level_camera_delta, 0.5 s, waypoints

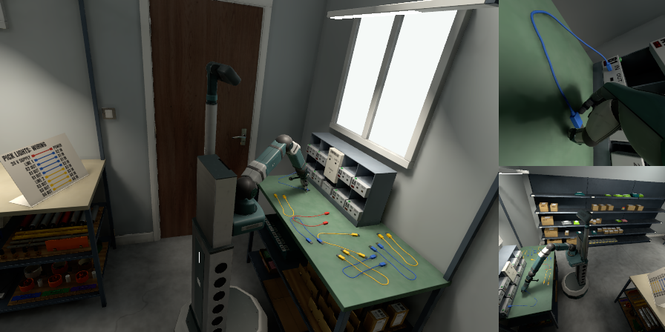R 489 903 1685, 38 92 -8, 21 -1 98, 21, tips 15 22 124, 15 72 125, 7 43 74. Base. Camera 918, 4 41 91, 100 -10 0

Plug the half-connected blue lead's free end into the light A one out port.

R500501500500498501491t500505500i500492500m500500500
